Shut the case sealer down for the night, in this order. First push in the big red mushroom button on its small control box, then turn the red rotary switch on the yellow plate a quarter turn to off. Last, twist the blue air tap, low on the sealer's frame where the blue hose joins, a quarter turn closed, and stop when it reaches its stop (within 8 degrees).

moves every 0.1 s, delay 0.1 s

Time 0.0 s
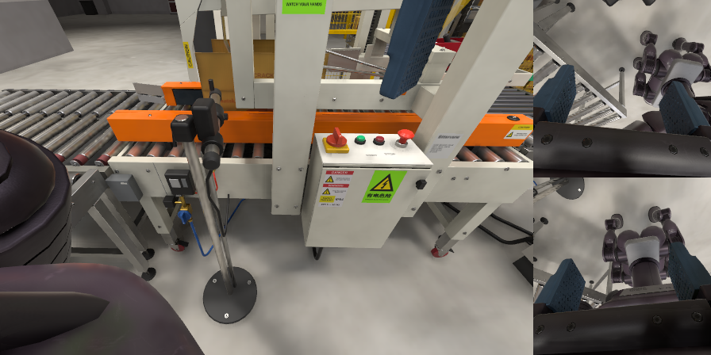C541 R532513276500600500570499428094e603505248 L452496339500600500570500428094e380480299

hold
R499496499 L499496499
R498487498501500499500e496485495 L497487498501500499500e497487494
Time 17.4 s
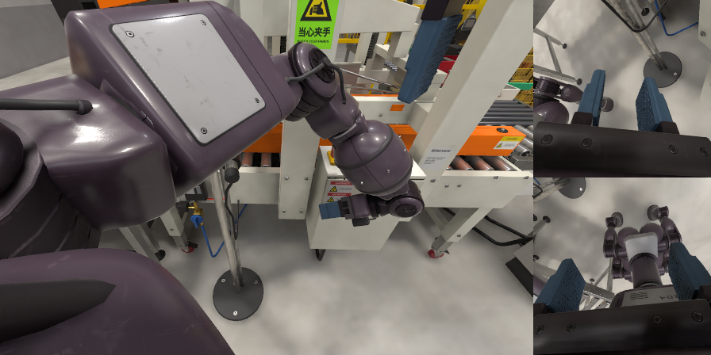C541 R539516284501600500570499428094e607508247 L534619343414547521550567555037e515534343

L478546487489511511505e505538489
L475547488489512512500e503539488
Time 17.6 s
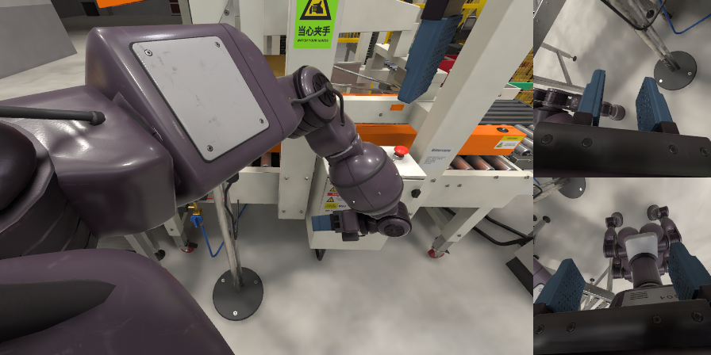C541 R539516284501600499570499428094e607508247 L529628340412541524548575545042e516542340

L475547490488512512500e502540486
L473548491488511512500
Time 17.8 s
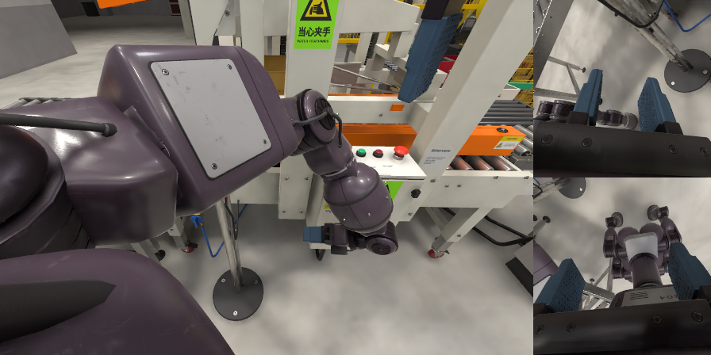C541 R539516284501600500570499428094e607508247 L524638337411536529544583534042e516550337

L473546493489511512500
L471545494489512512500
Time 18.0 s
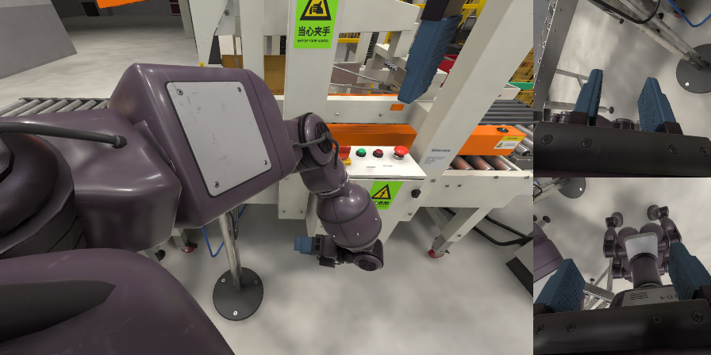C541 R539516284501600499570499428094e607508247 L518648336411531533539589524042e516559334

L470544496489512512503
L469543497489511512500e493538481
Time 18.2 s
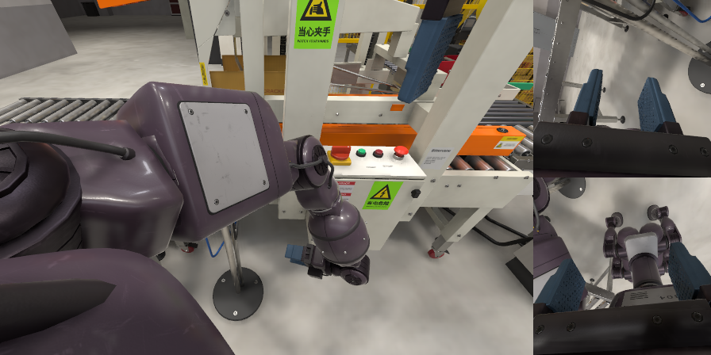C541 R539516284501600500570499428094e607508247 L512657335411526538533594513042e514568331

L468541498489511513500e492537480
L468538500490512513500e489536480
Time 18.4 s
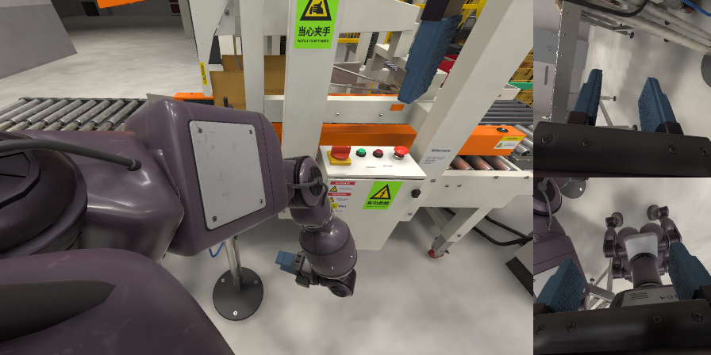C541 R539516284501600500570499428094e607508247 L505665334412521543524597503045e513575326

R500500500 L467537500489512512500
L467534502489512512500e478534486
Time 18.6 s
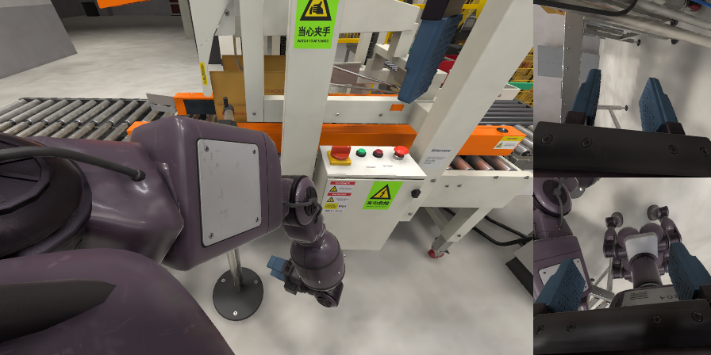C541 R539516284501600500570499428094e607508247 L500671334414517548517598496045e511579324

L466531503489512512500e475533487
L465529504490512513500e473531489
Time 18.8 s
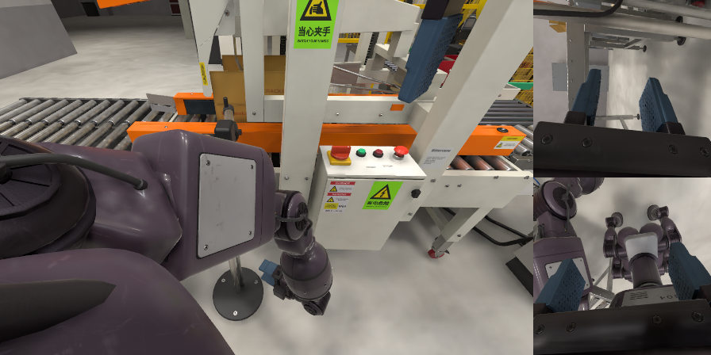C541 R540516284501600500570499428094e607508247 L493678335417514554508599487045e507587321

L466527505490512512500e471529490
L465525505490512512500e470526492
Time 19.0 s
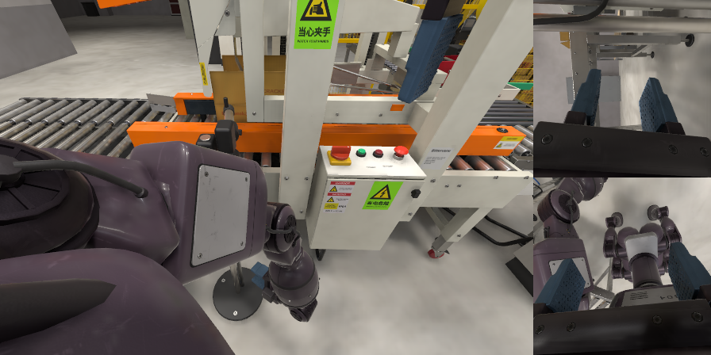C541 R539516284501600500570499428094e607508247 L486684335421511560497598479045e502593319

L466521508490512512500e471521493
L465519508490512513500e471519495
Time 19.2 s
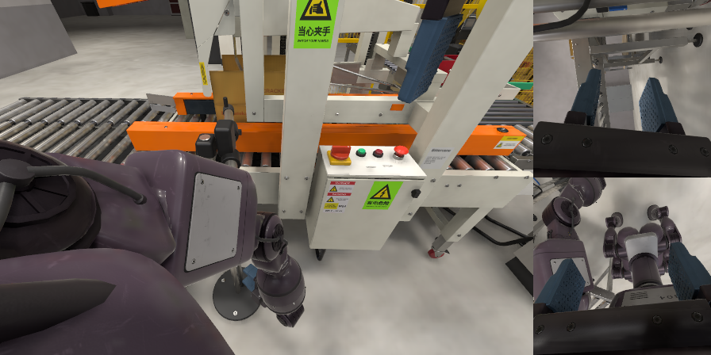C541 R539516284501600500570499428094e607508247 L477689337426508567484594471045e492601316

L465517509490512513500e469516497
L466515510490512513500e468513500
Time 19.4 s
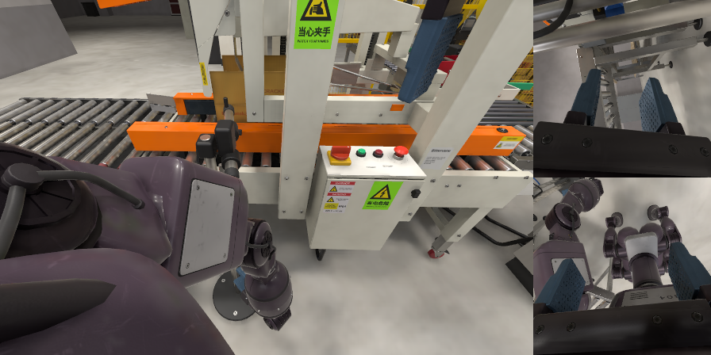C541 R539516284501600499570499428094e607508247 L469693338432507573472590466045e486604315

L467511512490513512500e469510502
L467509512490513512500e471507504
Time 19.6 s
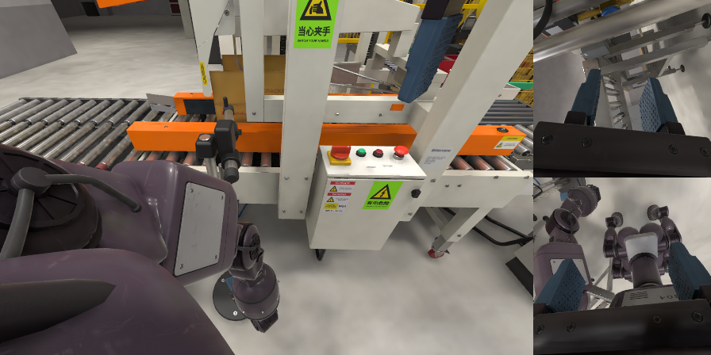C541 R539516284501600500570499428094e607508247 L462695341438506578461584463045e480607315

L467508512491512513500e472505505
L468506514491512513500e472503507
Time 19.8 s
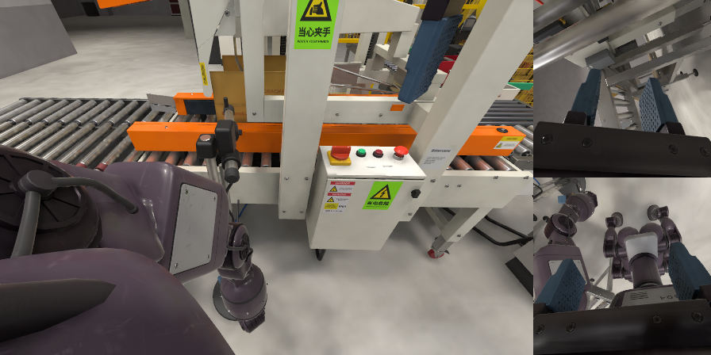C541 R540516284501600500570499428094e607508247 L455697343445507583450577461045e474608316

L468504516491513513500e470500510
L471500518491513513500e470497512
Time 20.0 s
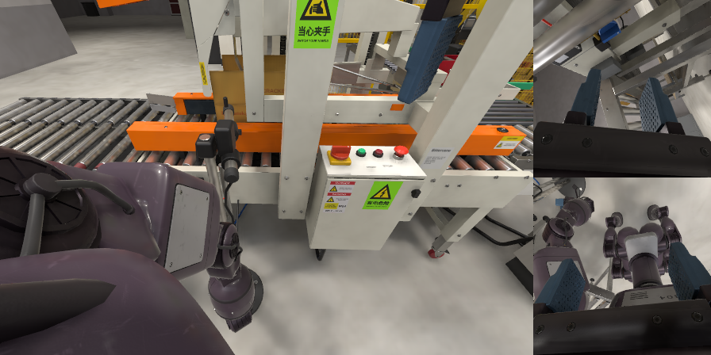C541 R539516284501600500570499428094e607508247 L449698347452507587440570461045e468608318

L470499517491512514500e469496512
L473497519492512513500e470493514
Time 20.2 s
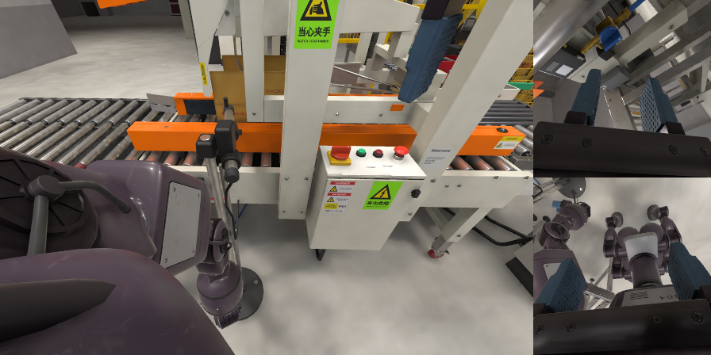C541 R540516284501600500570499428094e607508247 L443698350459509591430560462045e461607321

L473496521492512513500e470491515
L475494523492512514500e471489516
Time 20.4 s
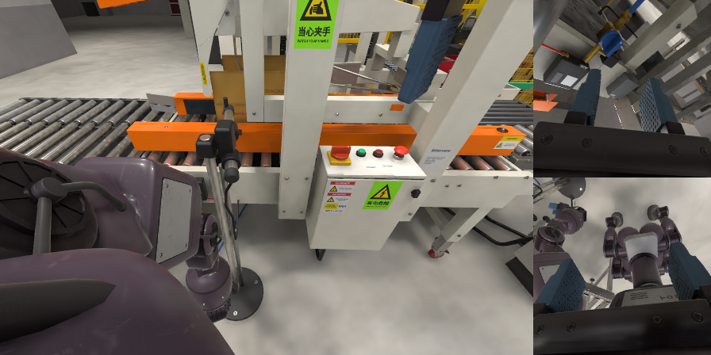C541 R540516284501600499570499428094e607508247 L437697354466511593421551465045e455605323

L476492525492512514500e475487516
L478491526492512514500e477485516
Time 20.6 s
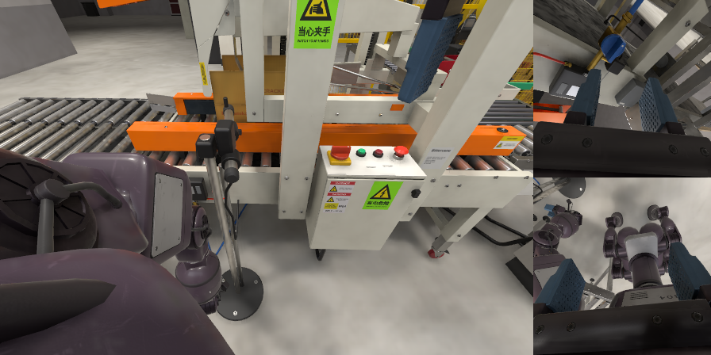C541 R539516284501600500570499428094e607508247 L432695359473513595414540470045e449603327

L480490529493512515500e477484516
L482489531494512515500e478483516
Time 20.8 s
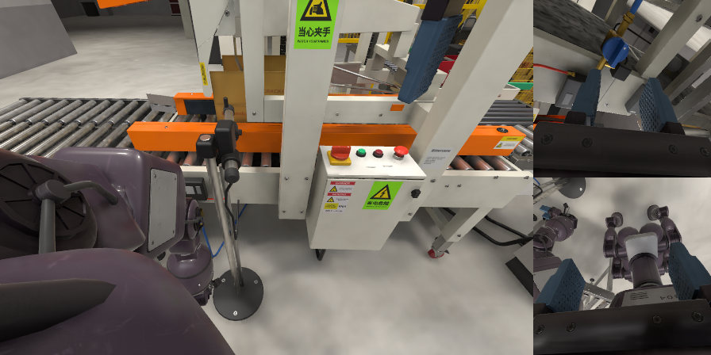C541 R540516284501600500570499428094e607508247 L429694364478516596409532474045e447601329

L484489534494512515500e481482517
L489487537494511515500e485481516
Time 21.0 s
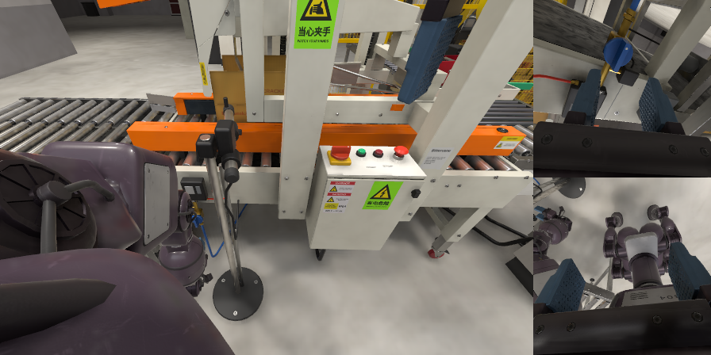C541 R539516284501600499570499428094e607508247 L424690372486519597403518483045e440595333

L492488538495510515500e487482514
L495490531496508511500e488486510
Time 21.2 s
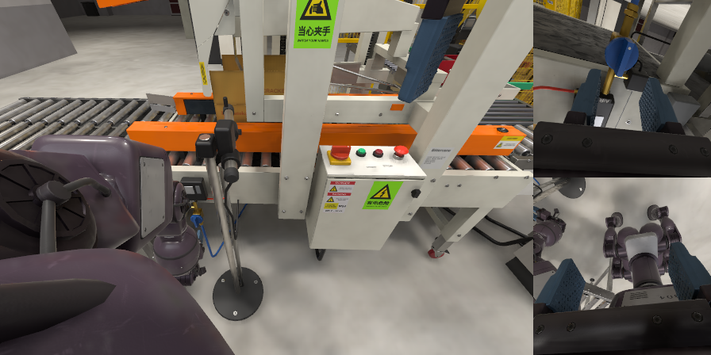C541 R539516284501600500570499428094e607508247 L423689378490521597401509488045e439594335

L496495520497505507500
L499497510499503504500
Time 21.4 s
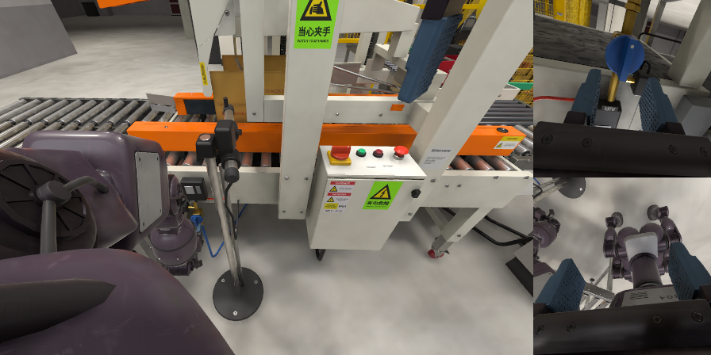C541 R539516284501600499570499428094e607508247 L421687384494523597400501493045e436590338

hold
L499500500500500500500
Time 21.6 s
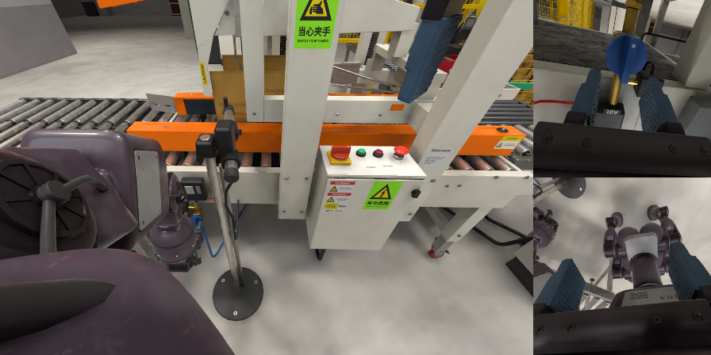C541 R539516284501600500570499428094e607508247 L421686385495523597400499495045e436589338

L500500500
L500500500500500500490
L499502503
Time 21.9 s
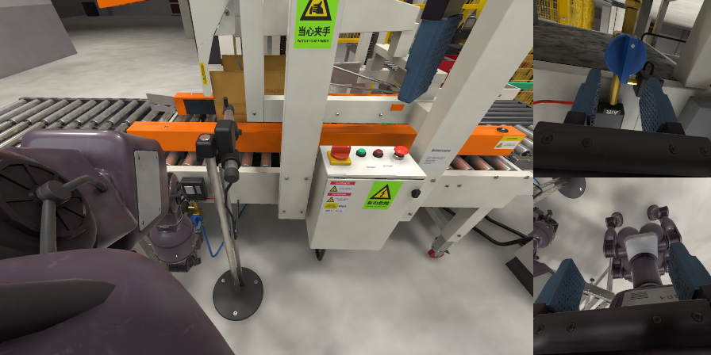C541 R539516284501600499570499428094e607508247 L421686385494523597400499494045e436589338

L498504506500500500489
L496507510
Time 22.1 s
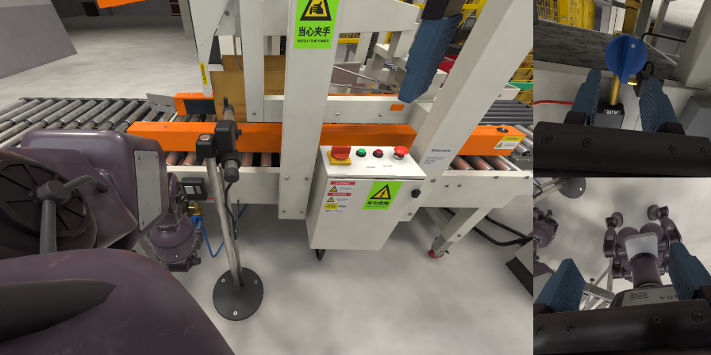C541 R539516284501600500570499428094e607508247 L421687386495523597400499495035e436590337

L496510513
L497510513
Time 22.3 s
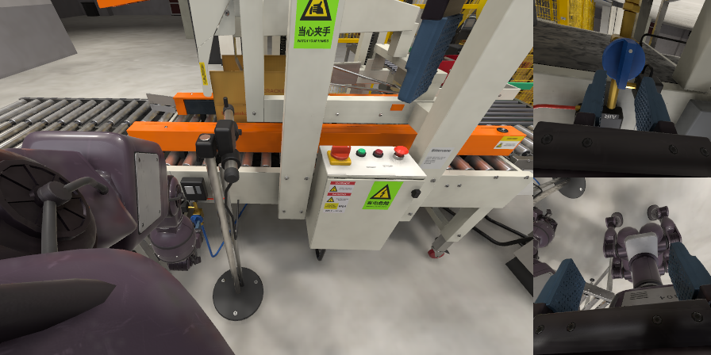C541 R539516284501600500570499428094e607508247 L420688388495523597400499495034e436591336

L498509511
L499506508
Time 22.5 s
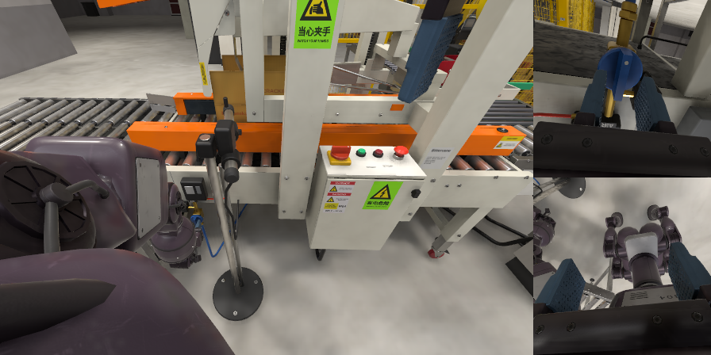C541 R539516284501600500570499428094e607508247 L419690391495523597400499495034e436594333

L500504505
hold
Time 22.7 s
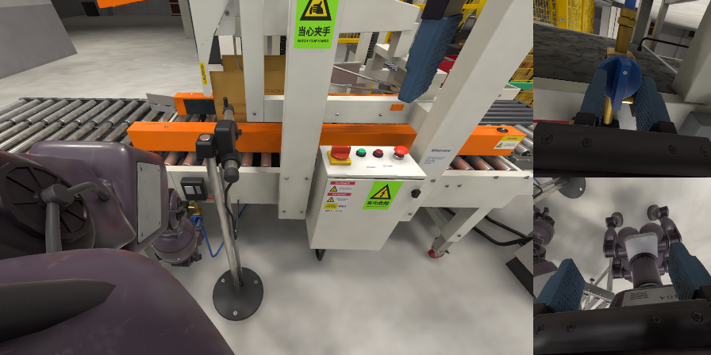C541 R539516284501600500570499428094e607508247 L419692393495523597400499495034e437597331

hold
hold
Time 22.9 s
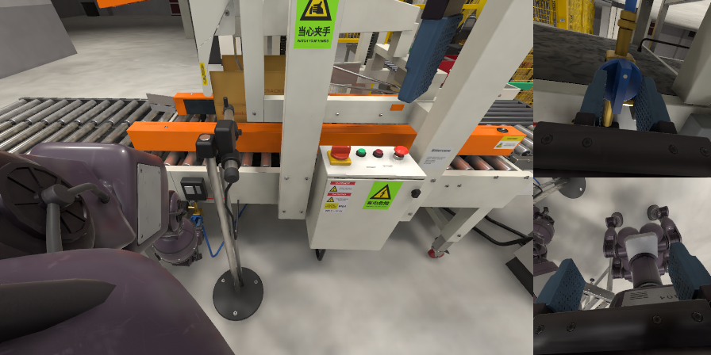C541 R539516284501600500570499428094e607508247 L419692393495523597400499495034e437597331

L500500500500500500466
hold
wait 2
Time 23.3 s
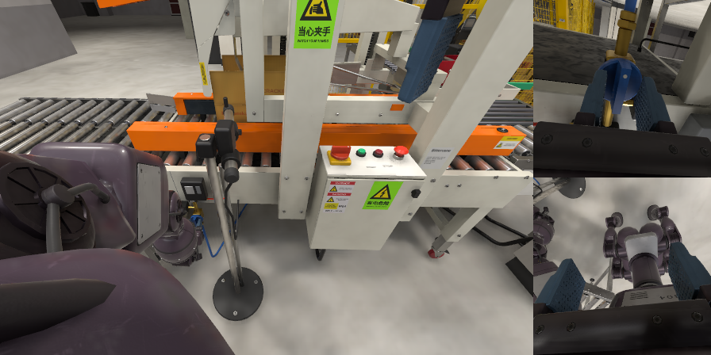C541 R539516284501600500570499428094e607508247 L419692393495523597400499495034e437597331

hold
hold
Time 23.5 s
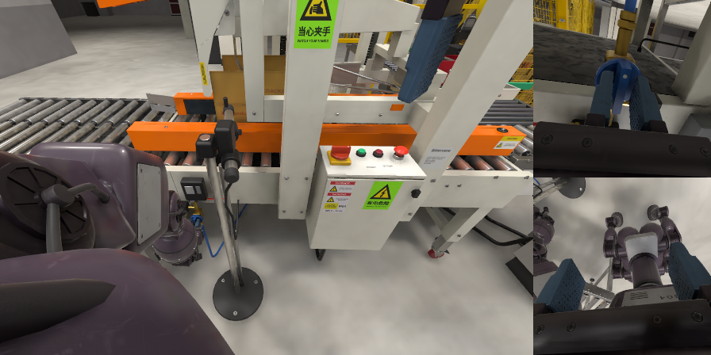C541 R539516284501600500570499428094e607508247 L420692393495523597400500495011e437597331

hold
hold
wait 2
